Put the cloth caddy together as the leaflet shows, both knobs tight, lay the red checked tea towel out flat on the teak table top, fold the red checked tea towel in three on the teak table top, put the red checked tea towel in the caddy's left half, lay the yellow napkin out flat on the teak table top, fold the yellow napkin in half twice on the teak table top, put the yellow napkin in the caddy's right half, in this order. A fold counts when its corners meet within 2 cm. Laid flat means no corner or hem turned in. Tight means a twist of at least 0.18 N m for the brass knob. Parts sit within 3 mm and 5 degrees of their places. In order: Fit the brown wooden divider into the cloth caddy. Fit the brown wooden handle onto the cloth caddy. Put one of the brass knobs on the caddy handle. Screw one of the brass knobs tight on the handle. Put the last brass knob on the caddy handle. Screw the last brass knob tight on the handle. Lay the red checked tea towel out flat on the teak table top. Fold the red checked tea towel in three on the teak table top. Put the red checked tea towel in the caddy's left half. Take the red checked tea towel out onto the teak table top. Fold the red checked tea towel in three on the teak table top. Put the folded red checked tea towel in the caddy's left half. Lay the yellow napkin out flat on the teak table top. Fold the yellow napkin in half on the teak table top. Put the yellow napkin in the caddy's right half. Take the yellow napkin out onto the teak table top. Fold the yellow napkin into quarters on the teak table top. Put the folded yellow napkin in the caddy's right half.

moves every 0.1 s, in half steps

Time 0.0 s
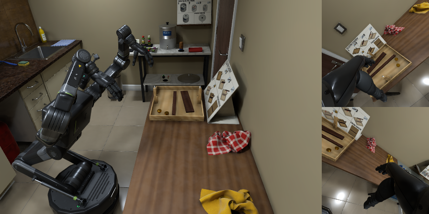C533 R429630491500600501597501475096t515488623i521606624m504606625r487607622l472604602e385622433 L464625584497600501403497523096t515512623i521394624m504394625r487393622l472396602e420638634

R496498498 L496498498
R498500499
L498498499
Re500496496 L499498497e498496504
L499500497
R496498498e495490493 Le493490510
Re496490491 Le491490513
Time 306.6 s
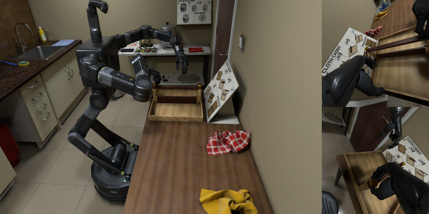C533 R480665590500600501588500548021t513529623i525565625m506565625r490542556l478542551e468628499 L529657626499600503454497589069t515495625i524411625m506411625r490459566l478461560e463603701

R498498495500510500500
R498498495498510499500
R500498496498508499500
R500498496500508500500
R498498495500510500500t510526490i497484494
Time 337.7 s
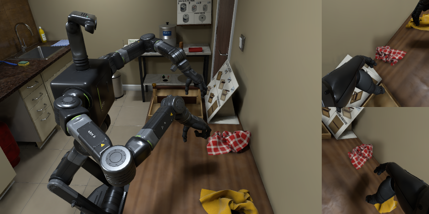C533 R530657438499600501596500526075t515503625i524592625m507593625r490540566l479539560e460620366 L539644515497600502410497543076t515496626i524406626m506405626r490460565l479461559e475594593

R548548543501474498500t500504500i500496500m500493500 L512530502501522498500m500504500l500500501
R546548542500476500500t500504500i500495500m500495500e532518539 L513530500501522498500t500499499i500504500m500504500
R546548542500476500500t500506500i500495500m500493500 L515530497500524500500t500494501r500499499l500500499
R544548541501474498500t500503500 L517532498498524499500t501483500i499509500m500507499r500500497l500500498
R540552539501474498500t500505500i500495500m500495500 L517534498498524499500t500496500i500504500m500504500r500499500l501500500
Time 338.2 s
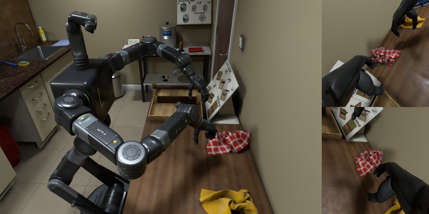C533 R542670449499600500588501547061t515509625i524584625m506584625r490540566l479539560e468625376 L543653515498600502420497560062t516489625i523412625m506412625r490460565l479461559e476599592

R540554539501476498500t500503500i500495500m500495500 L518532496500524500500t500498499i500504500m500505500r500500501l500500501e512514490
R540554541501478498500t500506500i500495500m500495500 L517532493500524500500t500498500i500503500m500503500r500500501l500500501
R536558539500478500500t500509500i500495500m500495500 L516536490500524500500t500489499i500507500m500506499r500500498l500500498
R532558537501478498500t500506500i500495500m500495500 L516538490500522500500t500497500i500504500m500504500r499500500l501500500
R530556534501480498500i500495500m500495500e519520555 L517538489500522500500i500501500m500501500r500500501l500500501
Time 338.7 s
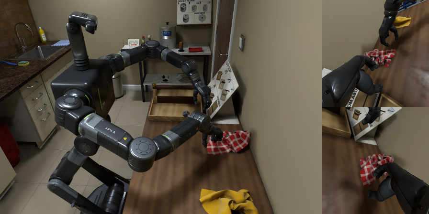C533 R552685459499600500577501564044t515518625i524577625m506576625r490540566l479539560e474632389 L548663513498600503434497575051t515484624i523418625m506419625r490460565l479461559e479604589

R525550529501482498500t500504500i500495500m500495500 L515538488501520498500t500496500i500503500m500503500r500500499l500500499
R520538522501486498500i500495500m500495500 L511530488499516497500t499500500i500501500m501500500r500500501l499500500
R514530516501490498500t500504500i500496500 L508522489498510499500t500495500i500503500m500502500r500500499l500500499
R507514508t500504499m500497499 L504510493500506500500t500503500i500501500r500500501l500500501
Rt500509498i499495499m500495498r500500497l500500498
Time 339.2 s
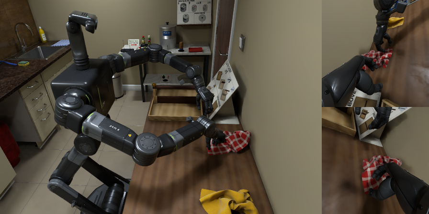C533 R556693464499600501571500571032t515523624i524570625m506570625r490540566l479539560e477636399 L551669511499600503443497582048t515483624i523421625m506420625r490460565l478461559e483608585

Rt500501500i500499500m500499500r499500500l500499500
Ri500501500m500501501r500500501
Rl500500501
Ri500501500
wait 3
R499500497
R499504497
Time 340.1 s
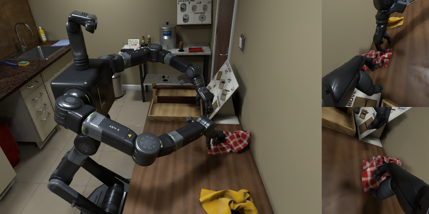C533 R556693464499600501571500570032t515523624i524570625m506570625r490540566l479539560e477636399 L551669511499600503443497582050t515485624i523421625m506421625r490460566l478461559e483608585

R498508499
R496510498
R496510498
R496510498
R498508499
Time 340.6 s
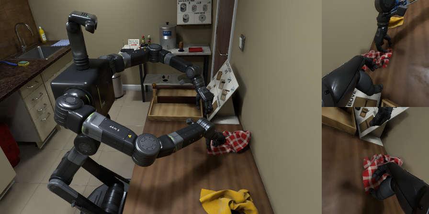C533 R556696464499600501571500570032t515523624i524570625m506570625r490540566l479539560e477637400 L551669511499600503443497582050t515485624i523421625m506421625r490460566l478461559e483608585

R498510499
R498510499
R496510498
R497508496
R499508497
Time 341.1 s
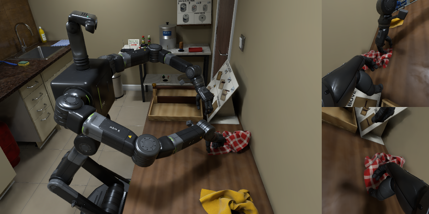C533 R556699463499600501571500570032t515523624i524570625m506570625r490540566l479539560e476639400 L551669511499600503443497582050t515485624i523421625m506421625r490460566l478461559e483608585

R498508499
R497508501
R498506499
hold
hold
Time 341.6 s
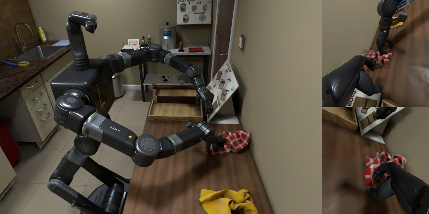C533 R557701464499600501571500570032t515523624i524570625m506570625r490540566l479539560e476640401 L551669511499600503443497582050t515485624i523421625m506421625r490460566l478461559e483608585

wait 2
R496502498
R496504498
R496504498
R498506499
hold
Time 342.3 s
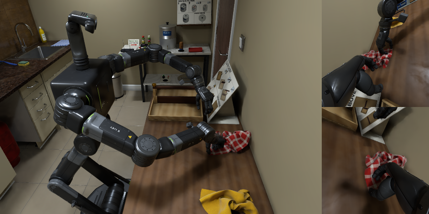C533 R557701464500600501571500570032t515523624i524570625m506570625r490540566l479539560e476640402 L551669511499600503443497582050t515485624i523421625m506421625r490460566l478461559e483608585

hold
R496504498m500501500
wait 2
Rt500501500
hold
R496506498500500500500
hold
Rt500503500i500498500m500498500
Rt500505500r500500499
Rt501510498i500496499m500496499r500500497l500500498
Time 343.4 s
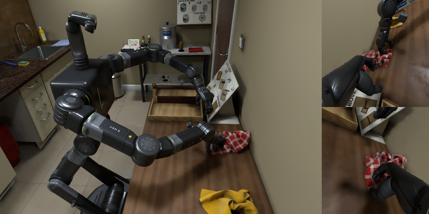C533 R556701464499600500571500570029t515524625i523569625m506569625r490540566l478539560e476640402 L551669511499600503443497582050t515485624i523421625m506421625r490460566l478461559e483608585

Rt501514497i499494499m500494498l501500497
Rt501513497i499494499m500494498r500500497
Rt501509498r500500497l501501497
Rt501507498i500495499m500496499r500500497
Rt500505498i500496499m500496499r500500497l500500498
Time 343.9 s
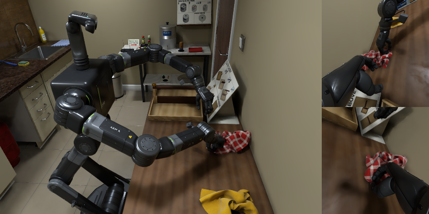C533 R557702464500600501571500570006t516541621i523561624m506561623r490540561l479540555e476640402 L551669511499600503443497582050t515485624i523421625m506421625r490460566l478461559e483608585

R496504495t500503500m500497500r500500497l500500498
R497504496t500500501i500499501l500500498
R497506496t500497502m500500501r500501497l500501498
Rt499496502m500501501l500501498
Rt499496502
Rt499496501i501502501m500500501r499501501l500500501
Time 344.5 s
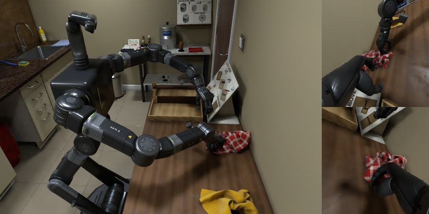C533 R557702464500600501571499571005t516540622i523559624m506560624r490541557l479541552e476640402 L551669511499600503443497582050t515485624i523421625m506421625r490460566l478461559e483608585

Rt500498501i501501501r499501502
Rt500501500i500499500m500498500
Rt500503499m500497499r500501500
R496506495t501509497i499495499m499494498r500501499l500500499
Rt501512495i499494498m499493497r500501498l500501499
R496506495t502516493i499491497m499492497l500501498
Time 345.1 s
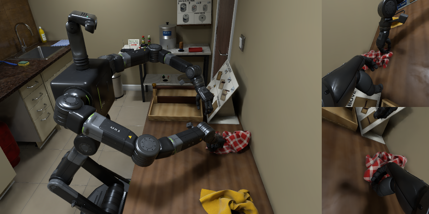C533 R557702464500600501571499571000t516543621i523557624m506555623r490543558l478541553e476640402 L551669511499600503443497582050t515485624i523421625m506421625r490460566l478461559e483608585

Rt502517492i499491496m500492496
Rt502518492i499490497r500500499
Rt502518491m500492496
Rt502519491i498489496
R495508497i498489496m499491496
Rr500501499
Rt502519491m499490496
Rt502520491i498489496
hold
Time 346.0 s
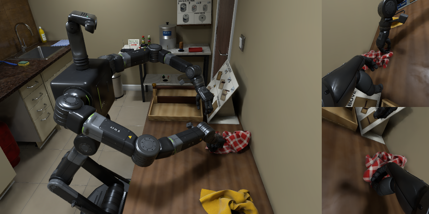C533 R557702464500600501571499570000t517545622i523555624m505553623r490543556l478542551e476640402 L551669511499600503443497582050t515485624i523421625m506421625r490460566l478461559e483608585

Rt502520490i498488495m501491495
Rt502521490
Rm500490495
R495508497
R496496498500500500500i496488495
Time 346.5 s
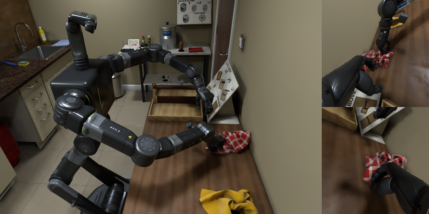C533 R557702464500600501571499570000t517545622i524555624m506552624r490543556l478542551e476640402 L551669510499600503443497582050t515485624i523421625m506421625r490460566l478461559e483608585

R495494497499500502500
R495488497i497487495
R493476496
R494472495
R493474492t502522489i497487495
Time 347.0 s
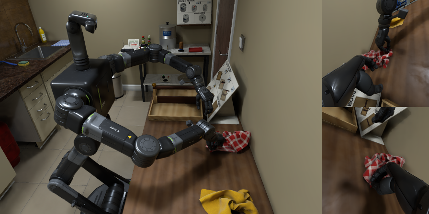C533 R556698463499600500571500570000t517545622i524555625m505552624r490543556l478542551e476639400 L551669511499600503443497582050t515485624i523421625m506421625r490460566l478461559e483608585

R491480491500498500500
R489482487500496500500m500489494
R485486485500496500500i497486494
R482488479500496500500
R478490477500496500500
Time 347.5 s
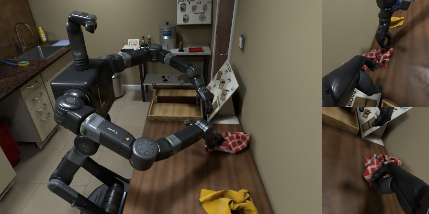C533 R553694460499600500569500572000t517547622i523556626m507553624r490543556l478542551e475637395 L551669511499600503443497582050t515485624i523421625m506421625r490460566l478461559e483608585

R474492473499496502500
R474492468
R471494465500496500500
R470496462500496500500
R469496464
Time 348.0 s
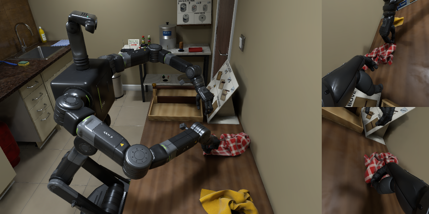C533 R546693452499600500567501575000t518548621i522553624m507553625r490543556l478542551e470637386 L551669510499600503443497582050t515485624i523421625m506421625r490460566l478461559e483608585

R472496467501498503500
R477496475
R486498484500498500500
R493498492
hold
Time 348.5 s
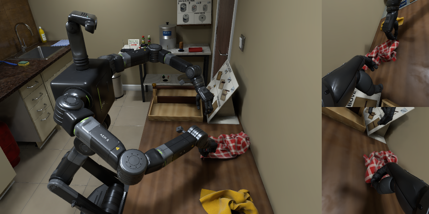C533 R543693447499600500566501575000t518548621i522553624m507553625r490543556l478542551e466638380 L551669510499600503443497582050t515485624i523421625m506421625r490460566l478461559e483608585

hold
L497500489500504500500
L494504477500508500500t500498500i500503500m500502500
L492510464500512500500t500496500i500502500m500501500
L492514455498516499500t500491499i500504499m500504499r500500498l500500498
L489520447498520499500t500497500i500503500m500503500r500500501l501500500
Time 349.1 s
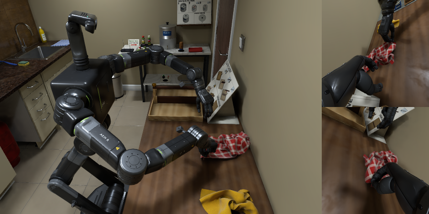C533 R543693447499600500566501575000t518548621i522553624m507553625r490543556l478542551e466638380 L550671504499600503449497586044t515481624i523423625m506422625r490460566l478461559e485610581

L488524444500522500500t500495500i500504500m500503500r500500499
L487530446500524500500t500501501i500501501m500500501r500500501l500500501
L489530447501524498500t500497500i500504500m500504500
L491532452501524498500m500504500e519522458
Re503494499 L492532455500522500500t500496500i500505500m500505500
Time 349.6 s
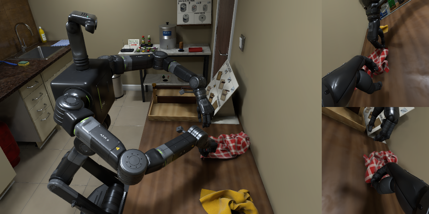C533 R543693447499600500566501575000t518548621i522553624m507553625r490543556l478542551e466638380 L548679491500600503467497594035t515477624i523428625m506427625r490460566l478461559e490616572

L494536459500522500500m500504500
L495536461498522499500t500495499i500503499m500502499
L497542467498522499500t501486497i500507498m500506498r500500497l501499498
L499544468500520500500t500498500i500503500m500503501r500500501l501500500
L499546472500518500500t500499500i500501500m500500501r500500501
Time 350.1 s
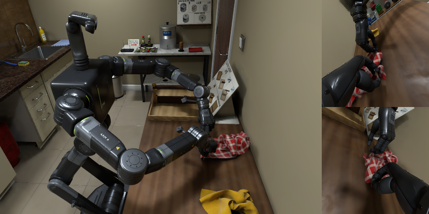C533 R543693447499600500566501575000t518548621i522553624m507553625r490543556l478542551e467637380 L547689481500600503486497599017t516467623i523436624m506434624r490460565l479460558e493624560

L500544475500514500500t499505502i500498501m500499501
L499536484500510500500t500501500i500499500m500501500
L501524489501508498500t500496499i500502500m500503499r500500498l500500499
L500512496t500499500i500499500m501500500r499500500l499500500
Lt500496500i500501500m500501500r500500499l500500499
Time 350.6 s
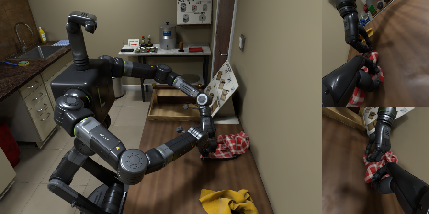C533 R543693447499600500566501575000t518548621i522553624m507553625r490543556l478542551e467637380 L548697477501600503495497600019t515468623i523435625m506435624r490460565l479461559e494630553

Lt500503501m500500501r500500501l500500501
hold
hold
Li500499500
L497496501i500500501
L496490503498506499500
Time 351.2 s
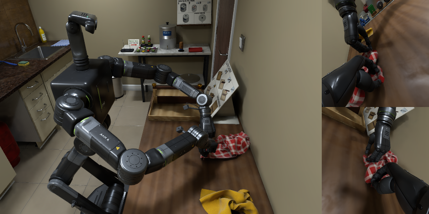C533 R543693447499600500566501575000t518548621i522553624m507553625r490543556l478542551e467637380 L548697477501600503494497600021t515471624i523435625m506435625r490460566l479461560e494630553

L496482503498510499500
L495484502500516500500
L493492501500520500500i500500499
L490502497500524500500
L488508496500524500500e504504471
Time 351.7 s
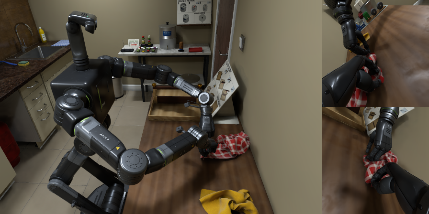C533 R543693447499600500566501575000t518548621i522553624m507553625r490543556l478542551e467637380 L547695477501600502509498600021t515471624i523435625m506435625r490460566l479461560e494630551

L491510495500518500500
L495512497500510500500
L496514500
L498512499
L499508502
